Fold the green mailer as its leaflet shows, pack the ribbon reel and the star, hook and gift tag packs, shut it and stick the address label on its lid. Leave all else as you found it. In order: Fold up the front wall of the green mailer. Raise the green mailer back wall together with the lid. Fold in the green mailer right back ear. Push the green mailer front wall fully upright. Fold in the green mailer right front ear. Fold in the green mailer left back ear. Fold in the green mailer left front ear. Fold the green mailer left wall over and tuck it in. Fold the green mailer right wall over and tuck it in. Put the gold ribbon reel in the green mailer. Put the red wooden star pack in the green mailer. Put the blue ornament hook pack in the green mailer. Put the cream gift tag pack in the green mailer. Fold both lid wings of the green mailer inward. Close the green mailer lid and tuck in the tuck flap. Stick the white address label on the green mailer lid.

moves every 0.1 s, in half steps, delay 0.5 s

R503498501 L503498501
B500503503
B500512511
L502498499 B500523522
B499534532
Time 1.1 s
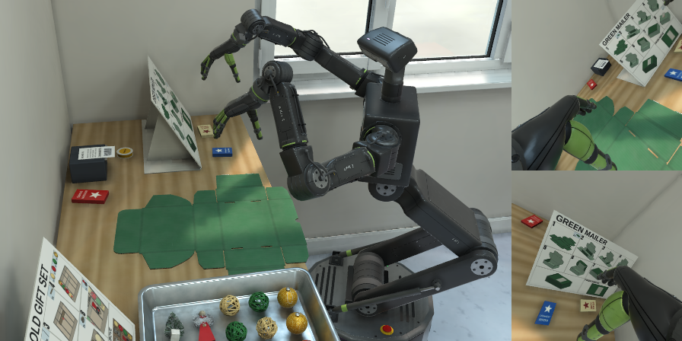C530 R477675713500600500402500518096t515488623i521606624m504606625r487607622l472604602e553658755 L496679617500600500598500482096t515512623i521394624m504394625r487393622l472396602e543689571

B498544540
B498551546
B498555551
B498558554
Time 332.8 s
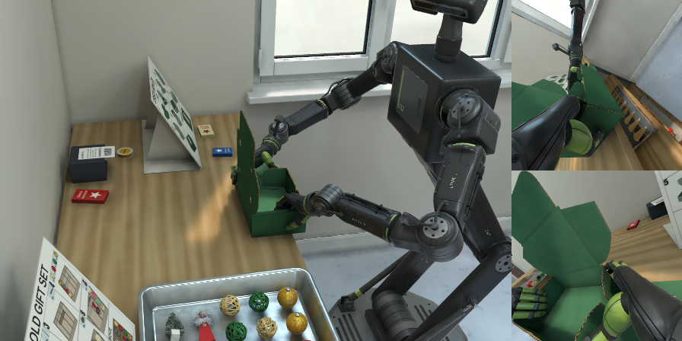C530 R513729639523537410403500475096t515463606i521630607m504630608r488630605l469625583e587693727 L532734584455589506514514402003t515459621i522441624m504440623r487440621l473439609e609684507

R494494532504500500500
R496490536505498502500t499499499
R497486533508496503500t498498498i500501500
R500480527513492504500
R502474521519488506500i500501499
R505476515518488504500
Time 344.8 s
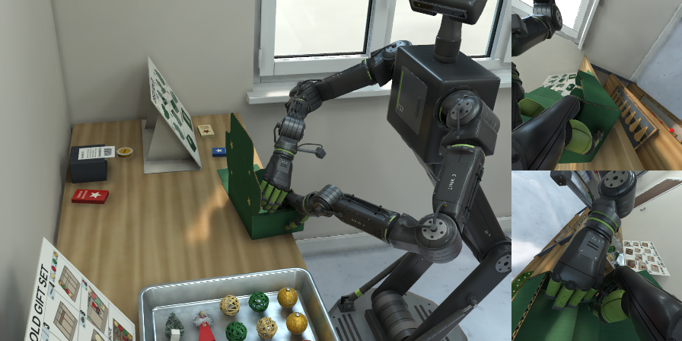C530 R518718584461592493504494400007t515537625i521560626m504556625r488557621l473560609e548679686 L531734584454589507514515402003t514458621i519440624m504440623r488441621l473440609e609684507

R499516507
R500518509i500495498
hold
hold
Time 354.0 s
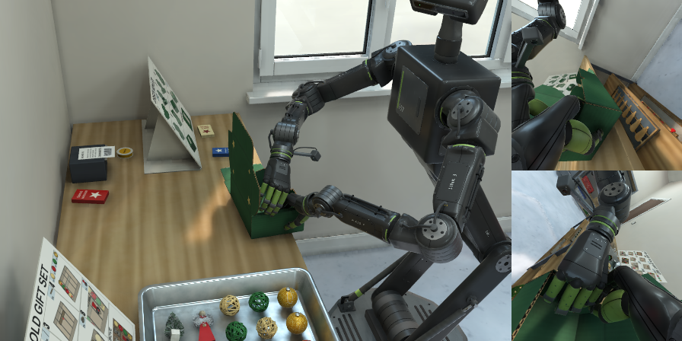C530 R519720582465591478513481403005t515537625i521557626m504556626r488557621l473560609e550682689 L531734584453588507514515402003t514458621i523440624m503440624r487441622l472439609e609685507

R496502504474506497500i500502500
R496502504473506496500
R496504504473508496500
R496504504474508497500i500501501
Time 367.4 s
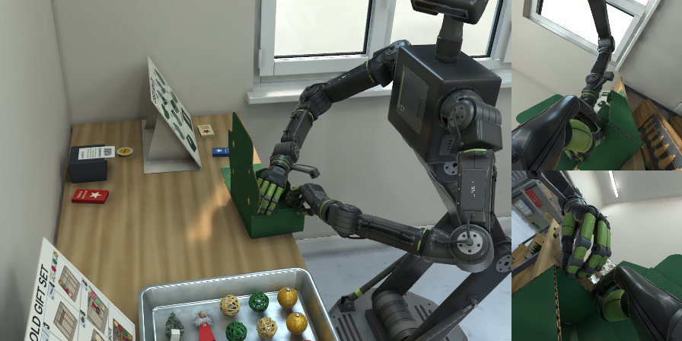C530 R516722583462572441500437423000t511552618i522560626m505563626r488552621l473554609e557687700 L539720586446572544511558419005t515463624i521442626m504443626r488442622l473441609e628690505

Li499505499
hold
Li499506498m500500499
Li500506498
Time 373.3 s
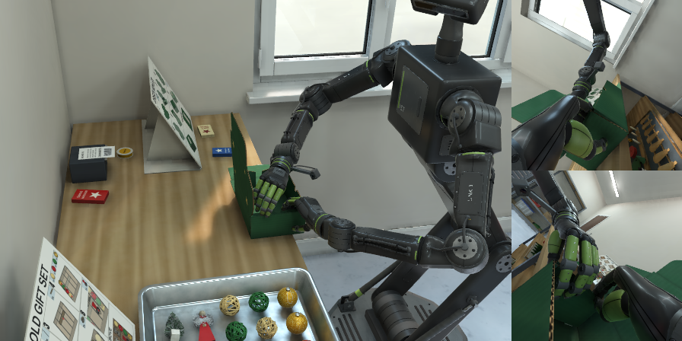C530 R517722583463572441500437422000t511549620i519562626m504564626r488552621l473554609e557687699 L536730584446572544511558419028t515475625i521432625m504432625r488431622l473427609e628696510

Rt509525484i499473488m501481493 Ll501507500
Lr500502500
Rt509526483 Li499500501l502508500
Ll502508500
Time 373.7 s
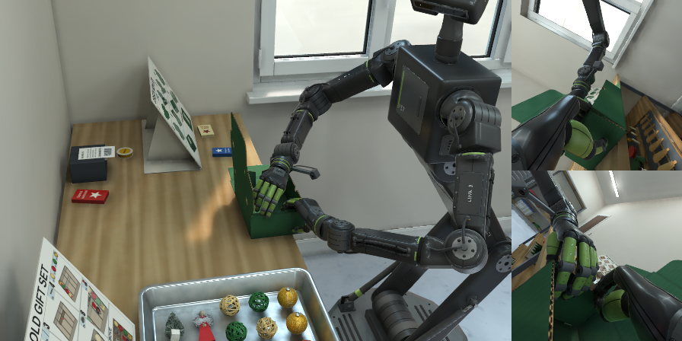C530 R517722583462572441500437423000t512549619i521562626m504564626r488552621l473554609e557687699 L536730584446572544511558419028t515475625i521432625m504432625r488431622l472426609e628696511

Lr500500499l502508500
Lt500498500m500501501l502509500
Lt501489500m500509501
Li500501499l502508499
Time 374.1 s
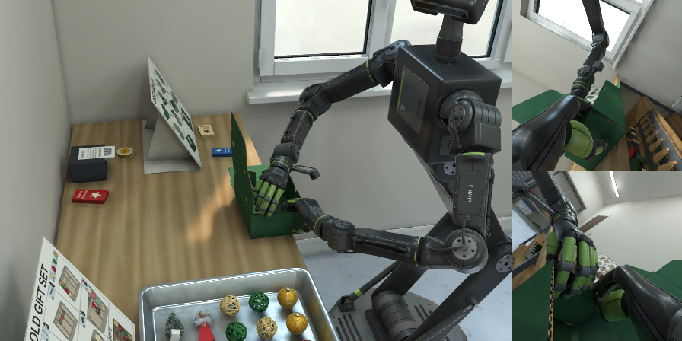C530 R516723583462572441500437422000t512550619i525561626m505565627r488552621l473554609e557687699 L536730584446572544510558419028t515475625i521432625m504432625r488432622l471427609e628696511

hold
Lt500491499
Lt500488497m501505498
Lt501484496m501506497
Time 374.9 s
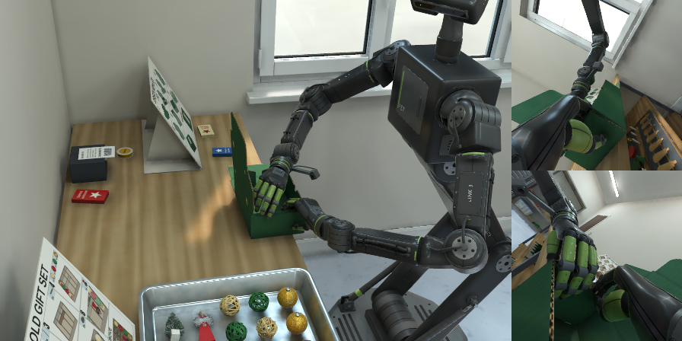C530 R516723583462572442500437422000t512550619i525561626m505565627r488552621l473554609e557688699 L536730584446572544510558419018t516468625i520432625m504438626r488432621l472427609e628696510

hold
R500530509t506518490i495480492m499486495
R500528509t502505498i498494499m500496499
R500526509t500499500i500501500m500501500r500501500l500501500
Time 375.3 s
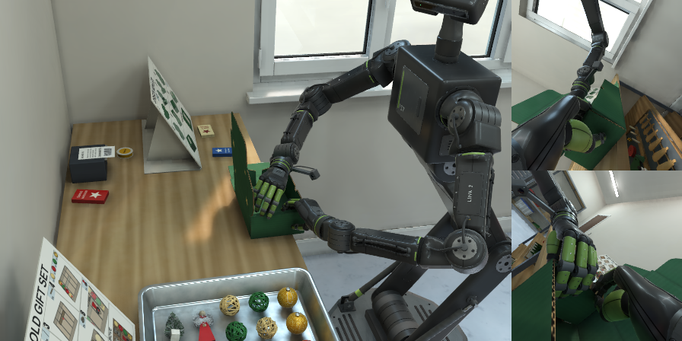C530 R516723583462572441500437423000t512551619i525561626m505565627r488552621l473554609e557688699 L536731584446572544510557419015t515465625i520432625m504439625r488431621l472427609e628696510

R500522509t500497500i501501499m501501500r500503500l500503500
R499518507
R498514505 L498504501
R500512504
R500510504i499496499m500494499
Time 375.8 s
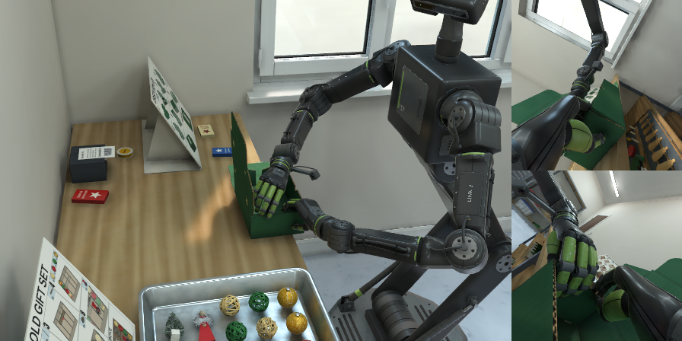C530 R516723583463572442500437422000t512551619i524562627m504566627r488552621l473554609e557688699 L536731584446572544510557419014t515465625i520432625m504439625r488431621l472426609e627696510

Ri499495499m500493499
Ri499494499m501492499
Rm501491499
Ri499494499m501491499
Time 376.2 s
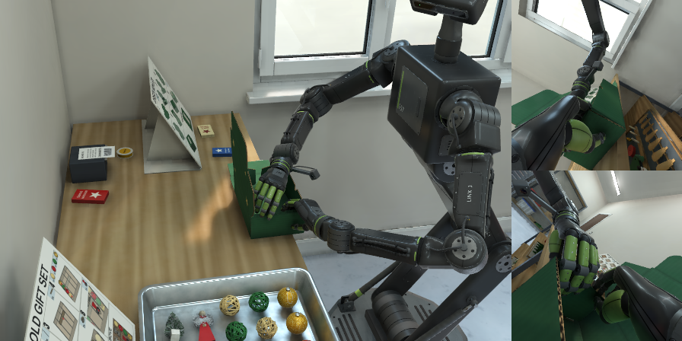C530 R516724583463573443499438422007t512548619i526567627m505572627r488555621l473557609e558689699 L536731584447572544510557419014t515464625i520432625m504439625r488432621l472427609e628696510

Ri499494499m500490499
Ri499494499
Ri499494499m500490498
Rm500490498
Rm500489497
R499510507i498494498
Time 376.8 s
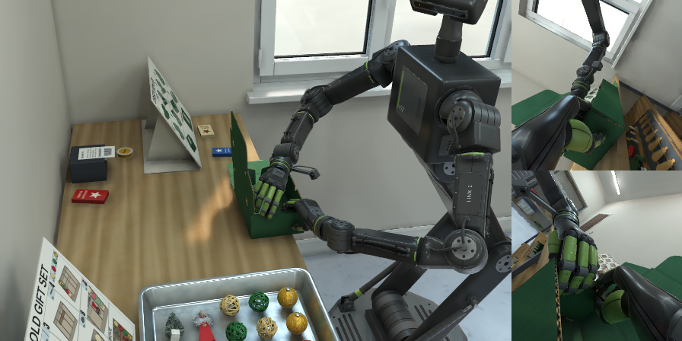C530 R516724583463573443499438421006t512548619i526565627m506571627r488555621l473557609e558689699 L536731584447572544510557419014t515464625i520432625m504439625r488432621l472427609e628696510

R499504507
R501498506
R501494506
R500488509m499491498
R499484512
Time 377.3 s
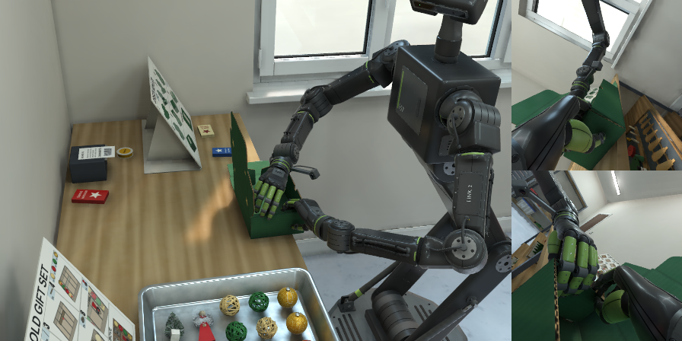C530 R516723583463573443499438421004t512548619i526564627m506569627r488555621l473557609e558689699 L536731584447572544510557419014t515464625i520432625m504439625r488432621l472427609e628696510

R498486514m499495498
R498490514i499497499m500498499 Lt497499500m500502501
R497494513i500497499m500503501 Lt497499499
R498498510i500498500 Lt497498499m500504501
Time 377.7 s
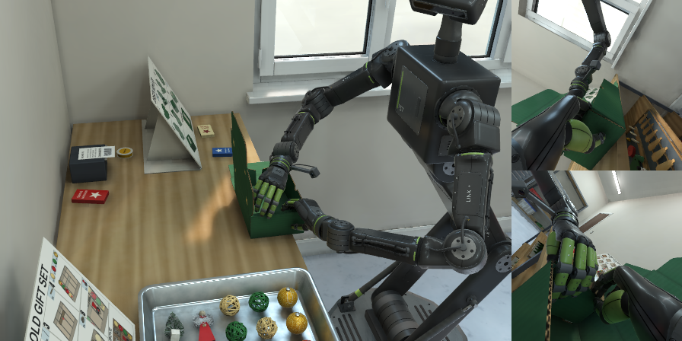C530 R516722583464574444499439421002t512547619i525563626m506566627r488555621l473557609e560691699 L536731584447572544510557419014t515464625i520431625m504439625r488432621l472426609e627696510

Ri500499500m500504502 Lt497495498m501505500
Lt498492497m501506498
Lt499489496m501507496
Rt501496502i499499500m500499500r500505500l500505500
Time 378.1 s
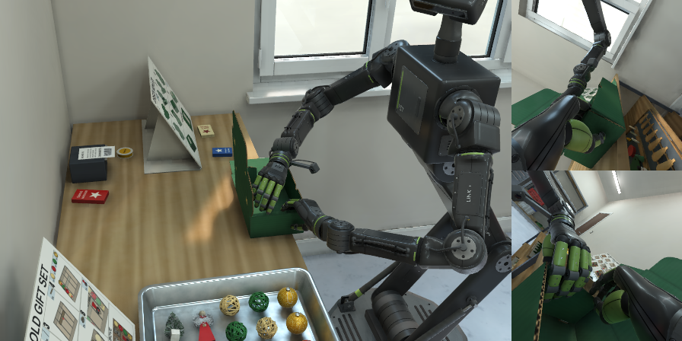C530 R516720585464574444498439421000t512547619i525562626m505559625r488555621l473557609e560690701 L536731584447572544510557419014t515464625i520432625m504439625r488432621l472427609e628696510

Rt502491504i498500500m500498499l500506500 Lt499498500m499499499
Rt502489505i497500500r500505500 Lt499499501m498497499
Rt502491504m499498499 Lm498497499
Rt501494502i498499500 Lt499496500m499500498
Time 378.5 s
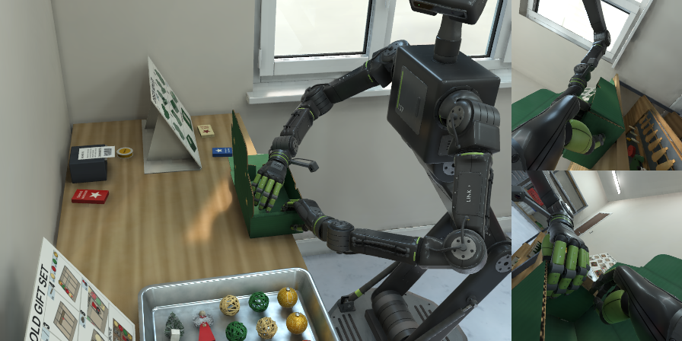C530 R515720586464575444498439420000t512548619i525562626m505563627r488555621l473557609e559689702 L536731584447572544511558419015t513465624i520432625m504440627r488432621l472430609e628696510

Rt501496501 Lt500494499m500504498
R504496500 Lt501493498m502508498
hold
hold
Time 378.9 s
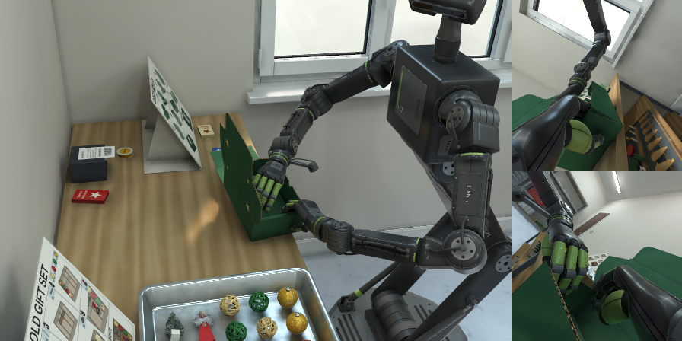C530 R515720586464575444498439420007t513540622i523561626m505562626r488560621l472562609e560689702 L536732584447572544511558419014t513464624i520432625m504439626r488432621l473434609e628696510

hold
Lt500499499m500502500
Li500486500r500487501l501485500
Lt500499498i499481501m500503500l503486500
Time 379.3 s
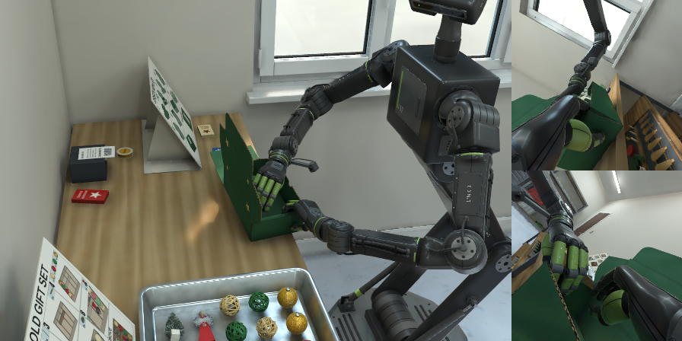C530 R515720586464575444498439420012t515534624i521560626m504561626r488561621l472563609e560689702 L536731584447572544512558419015t513464625i520432625m502437625r488432621l473434609e628696510

Lt501497498i498481500m500505499l503483499
Lt501496498i499481499m500507498l502488498
Lt503494498i500486498m500509496l500491499
Lt503491498i501495499m500510494l499494499
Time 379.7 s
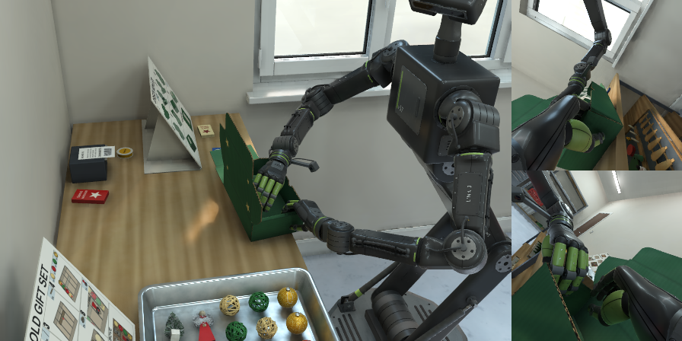C530 R516720586464575444498439420012t515534624i521560626m504561626r488561621l472563609e560690702 L536731584447572544512558419013t513464625i520432625m504440625r488432621l473434609e628696510

Lt505487498i501503500l500495499
Lt505484497l500495499
hold
hold
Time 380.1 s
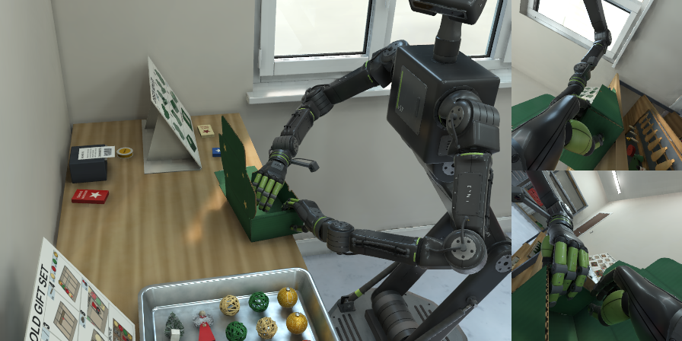C530 R516720586464575444498439420012t515534624i521560626m504561626r488561621l472563609e560690702 L536732584447572544511558419025t513464623i519410626m504439627r488419622l476416608e628696510

hold
Lt499505500i500501500m501502500l500496499
Lt497510501i500502501m502502501
L504496503t496513500i500503501m503502501l500495498
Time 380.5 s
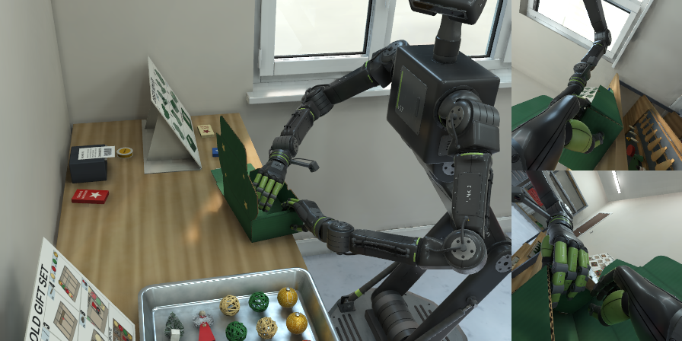C530 R516720586464575444498439420012t515534624i521560626m504561626r488561621l472563609e560690702 L536732584447572544511558419024t514461624i520406625m503439626r488418622l475409607e628696510

L506496504t496508499i500504501m503504499l500497499
Lt497501498i500501500m501506497
Lt500490497i500499500m499507496
hold
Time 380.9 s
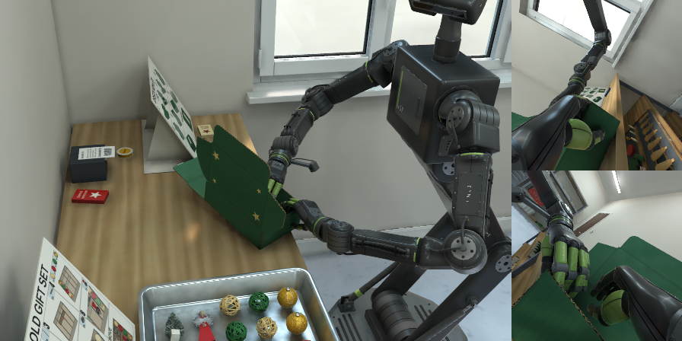C530 R516720586464575444498439420012t515534624i521560626m504561626r488561621l472563609e560690702 L536732584447572544512558419021t517459624i520406625m503440625r488418622l474406607e628696510

hold
Li500499499m499499500
R503498501500498500500t500492500i500508500m500507500r500508500l500508500 Li500498499m498499500
R504496500499494498500t500489500i500511500m500510500r500511500l500510500e477470503 Lm497499500
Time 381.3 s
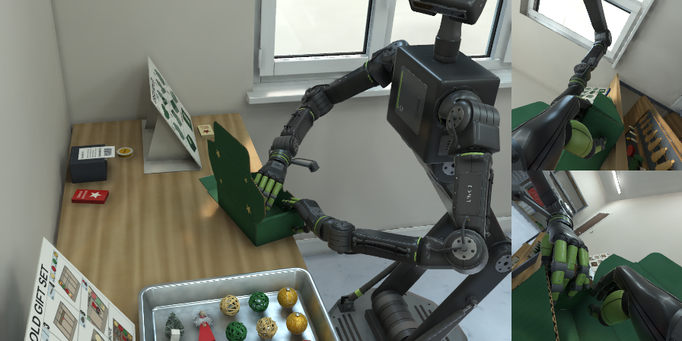C530 R516720586464575444498439420012t515534624i521560626m504561626r488561621l472563609e560690702 L536731584447572544512558419031t513471623i520409626m506440626r488418622l474401605e628696510

R496498506502492495500l500509500 Lm498502499
R493502513504488489500 Lm500505499
R496502513503484487500 Li500501500m502508497
R501502511500480487500
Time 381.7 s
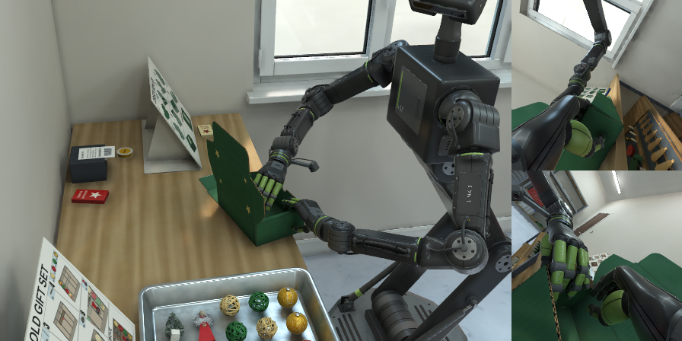C530 R516720586464575444498439420012t515534624i521560626m504561626r488561621l472563609e560690702 L536731584447572544512558419028t513467623i520408626m505440625r488418622l474401605e628696510

R500504509500480487500
R502508508502480486500
R503512505504480487500
R506518504504480487500
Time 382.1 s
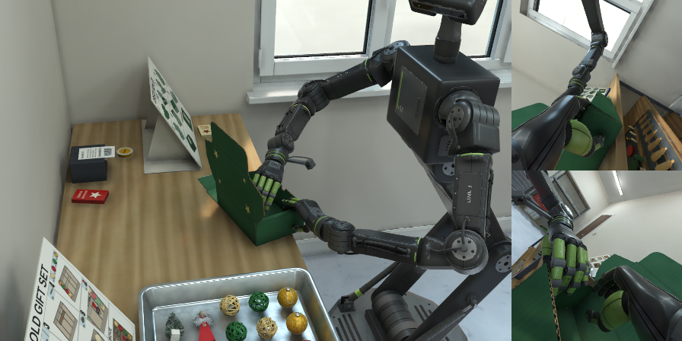C530 R515720587468576443500440420032t515524624i521570626m504570626r488571621l472573609e557686702 L536731584447572544512558419028t513465622i520406625m502437626r488418622l474401605e628696510

R510524502504482485500
R508532498504482487500
R503536496504484489500
R503532496501490493500
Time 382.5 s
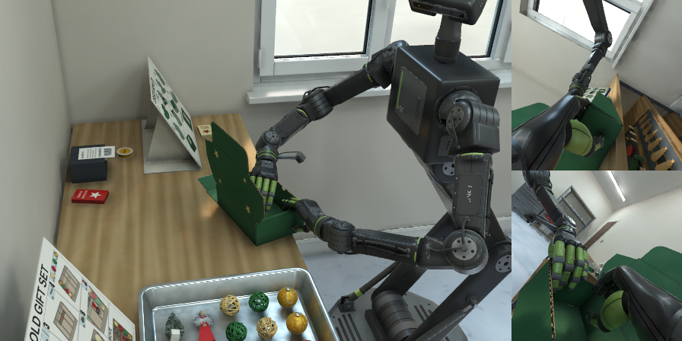C530 R516722589487579441506441420034t515523624i521571626m504571626r488572621l472573609e559691698 L536731584447572544512558419027t514465622i520406625m503439626r488418622l474401605e628696510

R504522498
R504510500
hold
hold
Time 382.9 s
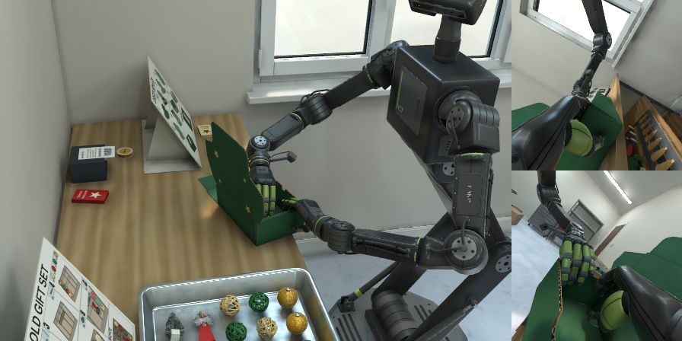C530 R517728589504582442512442419034t515523624i521571626m504571626r488572621l472573609e558692691 L536731584447572544512558419027t514465622i520406625m503440626r488418622l474401605e628696510

hold
hold
hold
R499498503
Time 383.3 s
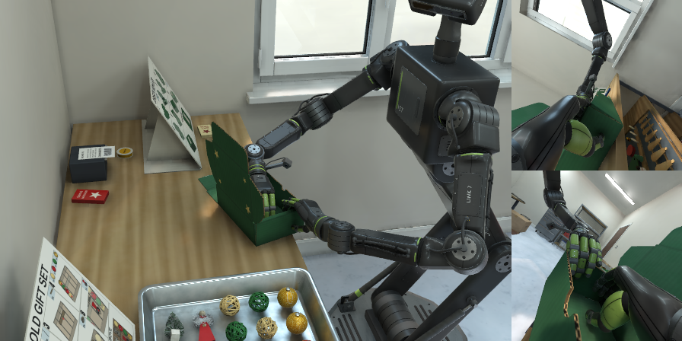C530 R518733588509582443514442420034t515523624i521571626m504571626r488572621l472573609e558693687 L536731584447572544512558419027t514465622i520406625m503440626r488418622l474401605e628696510

hold
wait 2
R503502501
R502504499
R500506500
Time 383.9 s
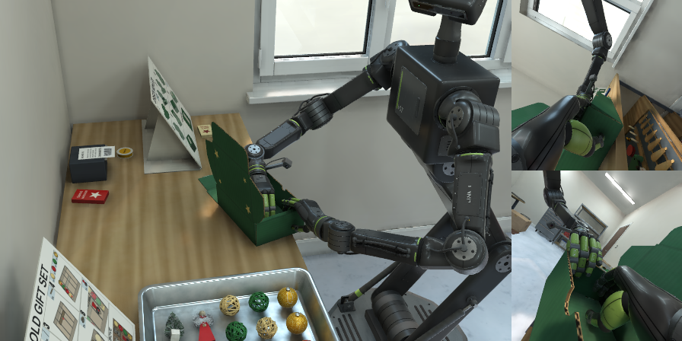C530 R518733588509582443514442419034t515523624i521571626m504571626r488572621l472573609e558693687 L536731584447572544512558419027t514465622i520406625m503440626r488418622l474401605e628696510

R501504502
R502506504t500499500
R503508505
R503510505
R501512506t500496501
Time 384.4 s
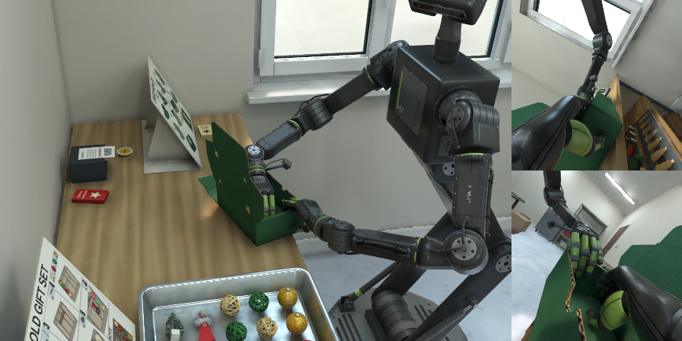C530 R518734588509582443514442420033t515523624i521571626m504571626r488572621l472573609e558694686 L536731584447572544512558419027t514465622i520406625m503440625r488418622l474401605e628696510

R503512505t500494501
R503512505t500491502
Rt500489502e499498498
R504510503t500487503
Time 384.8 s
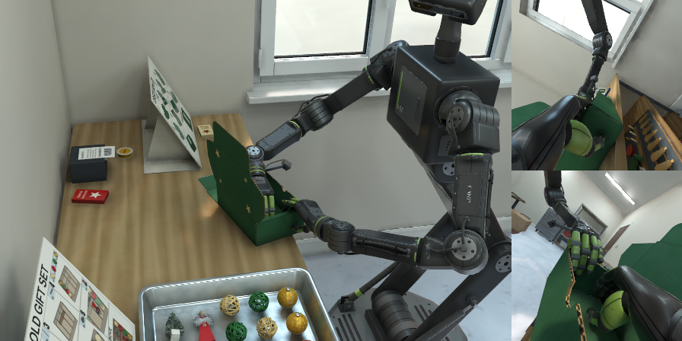C530 R517735589509582443514442420030t515526624i521571626m504571626r488572621l472573609e558694686 L536732584447572544512558419027t514466623i520406625m504440625r488418622l474401605e628696510

Rt500485503
Rt500484503
Rt500482502
Rt500481502
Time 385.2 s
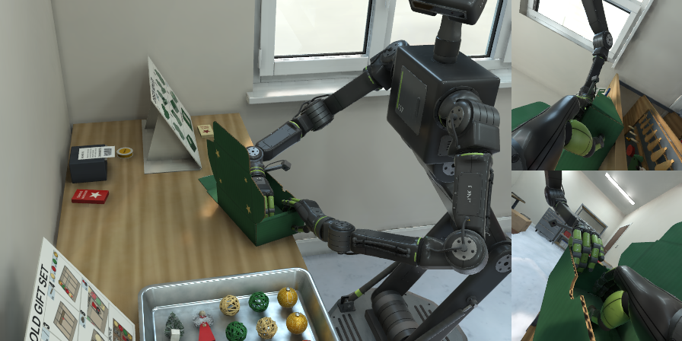C530 R517736589509581443514442420026t515530623i521571626m504571626r488572621l472573609e559694686 L536732584447572544512558419027t514466623i520406625m504440625r488418622l474401605e628696510

Rt500480502
Rt500479502
Rt500479502i500509500
Ri500518501
Ri500518500
Ri500514499
hold
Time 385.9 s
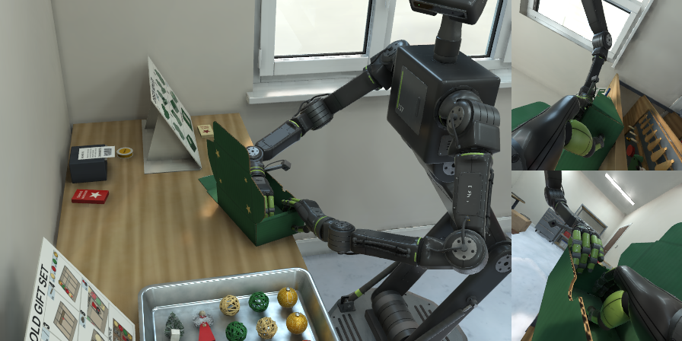C530 R517735589509581443514442420028t515529623i521571626m504571626r488572621l472573609e558693686 L536731584447572544512558419027t514466623i520406625m504440625r488418622l474401605e628696510

Ri500506499
Ri500508498
Ri499511498 L501496502
Ri499512498
